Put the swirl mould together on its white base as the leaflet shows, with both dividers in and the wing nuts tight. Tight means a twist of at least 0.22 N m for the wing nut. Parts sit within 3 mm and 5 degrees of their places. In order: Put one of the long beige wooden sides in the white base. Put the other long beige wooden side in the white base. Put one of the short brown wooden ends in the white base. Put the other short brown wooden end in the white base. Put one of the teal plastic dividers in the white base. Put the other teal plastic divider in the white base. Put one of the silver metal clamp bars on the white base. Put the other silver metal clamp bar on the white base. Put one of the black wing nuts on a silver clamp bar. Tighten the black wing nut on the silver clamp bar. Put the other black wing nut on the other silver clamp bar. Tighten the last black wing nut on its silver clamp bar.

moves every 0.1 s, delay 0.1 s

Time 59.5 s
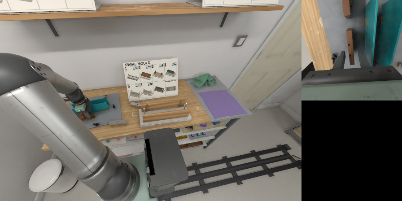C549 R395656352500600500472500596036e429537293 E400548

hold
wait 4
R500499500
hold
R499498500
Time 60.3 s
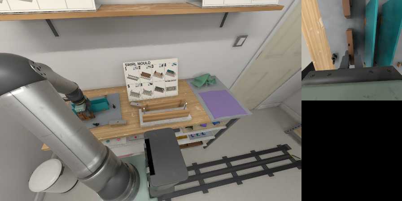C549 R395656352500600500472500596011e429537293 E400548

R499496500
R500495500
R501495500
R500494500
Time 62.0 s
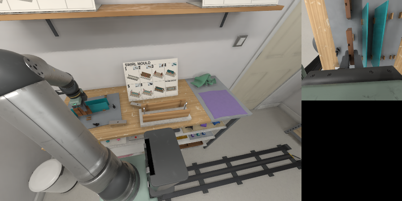C549 R395640352500600501472499596011e435532286 E400548

R524463502500491500500
R533474503500486500500
R539487503500483499500
R542494503500482499500
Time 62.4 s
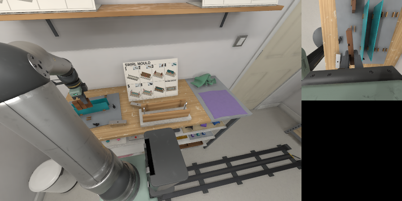C549 R405624353500600500459500591011e446528281 E400548

R543497503500482500500
R543499503500482500500
R542499503500482500500
R542498504500482500500
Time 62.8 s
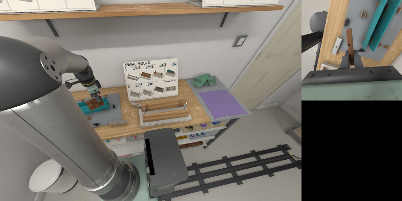C549 R424623354500600500435499576011e454525278 E400548

R541498504500482499500
R541498503500482499500
R542497502500482500500
R543497503500482500500
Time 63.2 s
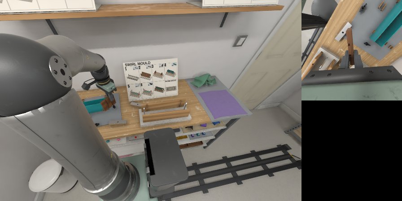C549 R440622356500600501418500558011e460524276 E400548

R543498504500482499500
R542499504500482499500
R543499503500482500500
R543498503500482500500
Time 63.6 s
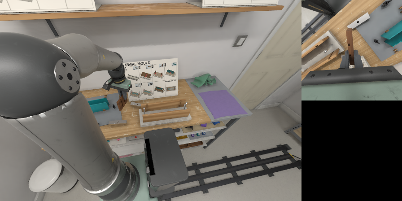C549 R459621357500600501406500533011e464524275 E400548

R542497504500482499500
R543497504500482499500
R543498503500483500500
R538505502500485500500
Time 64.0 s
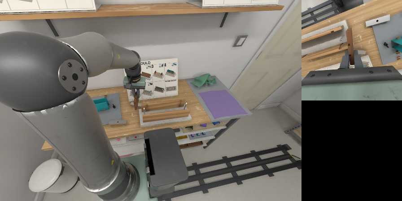C549 R481620359500600500400500502011e465524278 E400548

R530514502500487499500e504504515
R517521502500493499500
R506523500500498500500
R499518500
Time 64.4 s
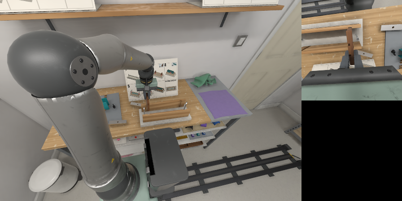C549 R494625360500600500401500484011e466526285 E400548

R498511500
hold
R500501500
hold
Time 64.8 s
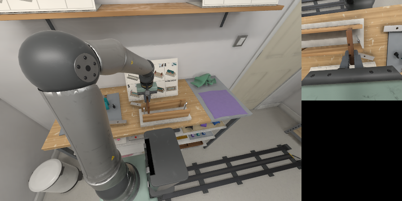C549 R494631360500600500401500484011e466527287 E400548

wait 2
R499500500501499500500
R498500500502499500500
R498500499503500500500
R499500499503500501500
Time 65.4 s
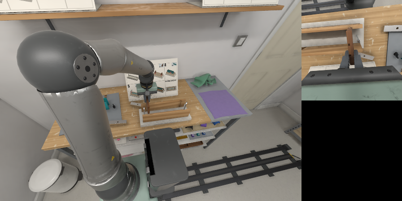C549 R494631360500600502402500483011e466526287 E400548

R500501499
R500502500
R499502500
R500502500
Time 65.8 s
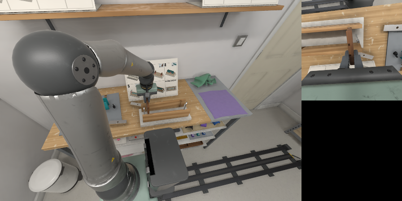C549 R494631360499600505402499483011e466526285 E400548

hold
hold
R500500499
hold
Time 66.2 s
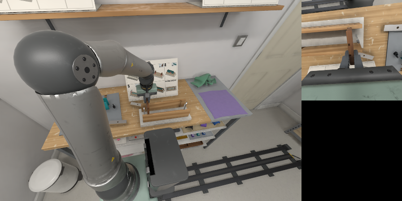C549 R494632360499600505402499483011e466526286 E400548

hold
R500501500499500499500
R500503500
R500504501498500500500
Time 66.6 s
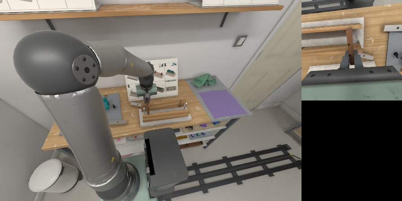C549 R494632360499600504402500483011e466526286 E400548

R500505501
R499505501499500500500
R499505500498500500500
R499505501
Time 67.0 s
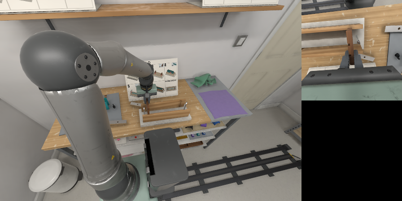C549 R494634360500600502402500483011e465527288 E400548

hold
hold
R499500499
hold
hold
